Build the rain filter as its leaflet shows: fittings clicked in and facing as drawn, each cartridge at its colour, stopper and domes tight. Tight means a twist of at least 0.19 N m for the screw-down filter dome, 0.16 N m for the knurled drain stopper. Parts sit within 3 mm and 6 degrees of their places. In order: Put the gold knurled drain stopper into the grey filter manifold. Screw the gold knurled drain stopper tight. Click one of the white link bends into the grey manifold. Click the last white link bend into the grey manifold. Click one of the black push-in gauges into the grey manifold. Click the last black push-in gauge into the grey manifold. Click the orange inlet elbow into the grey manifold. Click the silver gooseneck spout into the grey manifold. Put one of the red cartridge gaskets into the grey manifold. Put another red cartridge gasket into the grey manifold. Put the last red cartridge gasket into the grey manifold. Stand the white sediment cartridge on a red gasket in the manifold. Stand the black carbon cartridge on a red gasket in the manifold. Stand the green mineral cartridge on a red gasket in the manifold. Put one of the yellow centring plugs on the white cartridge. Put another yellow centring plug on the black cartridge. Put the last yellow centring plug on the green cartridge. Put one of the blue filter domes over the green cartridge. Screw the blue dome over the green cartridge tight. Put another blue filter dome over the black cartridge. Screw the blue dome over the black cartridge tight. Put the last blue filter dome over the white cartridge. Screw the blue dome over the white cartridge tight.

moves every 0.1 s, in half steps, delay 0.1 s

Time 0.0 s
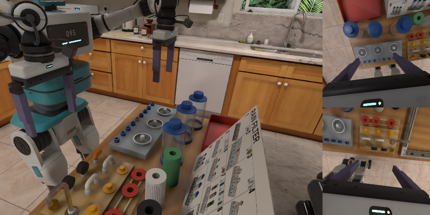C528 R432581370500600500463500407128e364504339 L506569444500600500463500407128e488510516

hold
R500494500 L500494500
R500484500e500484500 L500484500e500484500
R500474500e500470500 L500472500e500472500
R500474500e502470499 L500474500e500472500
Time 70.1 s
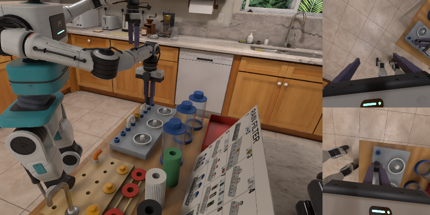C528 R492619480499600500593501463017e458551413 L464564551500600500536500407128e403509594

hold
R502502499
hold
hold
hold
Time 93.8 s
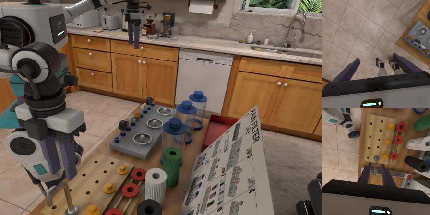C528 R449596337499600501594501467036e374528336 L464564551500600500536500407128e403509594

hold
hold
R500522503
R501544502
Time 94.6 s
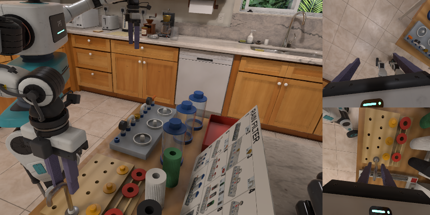C528 R449609337499600501594501467036e375529336 L464564551500600500536500407128e404509594

R501550502
R500544500
R499526498
hold
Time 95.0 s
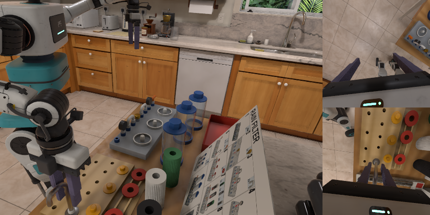C528 R449619337499600500594501467036e377529335 L464564551500600500536500407128e404509594

R500500500
hold
R500500500500500500464
hold
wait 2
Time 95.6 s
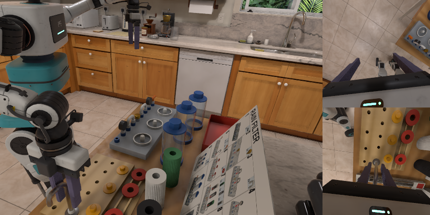C528 R449620337499600500594501467036e378529335 L464564551500600500536500407128e404509594

hold
hold
hold
hold
R501484502
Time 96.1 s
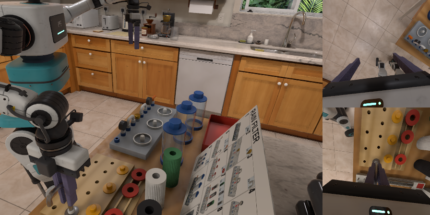C528 R449620337499600500594501467011e377529335 L464564551500600500536500407128e404509594

R502470509
R506472529
R512482553500502500500
R517486578
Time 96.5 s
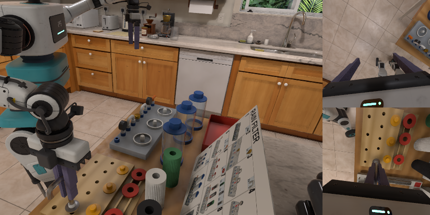C528 R449615340500600500594500467011e377529336 L464564551500600500536500407128e404509594

R519484592
R520484599
R521486601503502500500
R521486601
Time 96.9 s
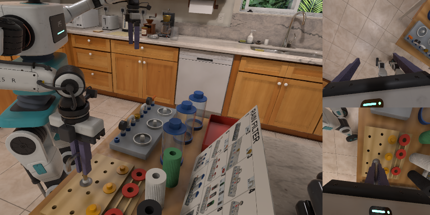C528 R454611362500600500594500466011e387531335 L464564551500600500536500407128e404509594

R518486601
R521486601500500500500
R521486601500502500500
R521488601e586516523
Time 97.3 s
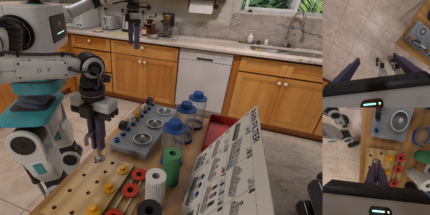C528 R458609381500600500594500465011e398534337 L464564551500600500536500407128e404509594

R521490598e586514532
R520492594e584508536
R517496586501502502500e575508538
R513502560e552508529
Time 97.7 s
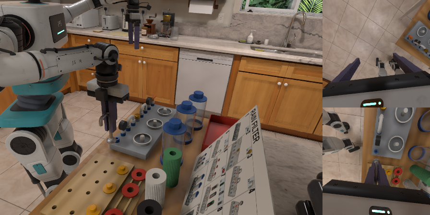C528 R463606402499600500593500464011e417537343 L464564551500600500536500407128e404509594

R506510534502502499500e527512519
R503510516e508508506
R501504504e503502503
Re499498498
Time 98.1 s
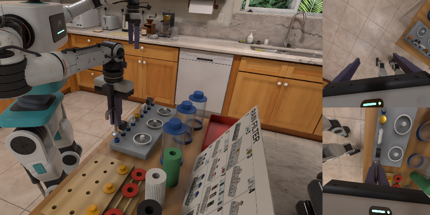C528 R464608412499600500593501463011e425539348 L464564551500600500536500407128e404508594

hold
hold
R497508497498500501500
R499514496
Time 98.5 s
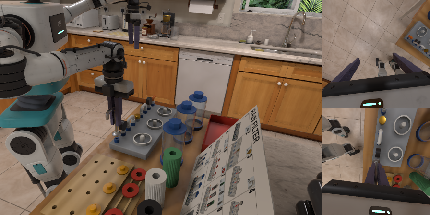C528 R465608412500600500593500463011e425539348 L464564551500600500536500407128e404509594

R500516497498498501500
R500512500
R497508500
hold
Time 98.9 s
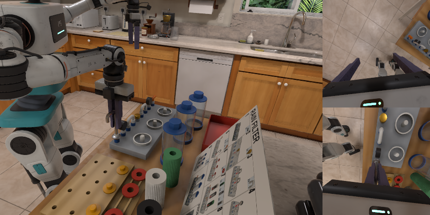C528 R465611411499600500593501464011e425540348 L464564551500600500536500407128e403509594

hold
R500508500
R500516500
R499518498
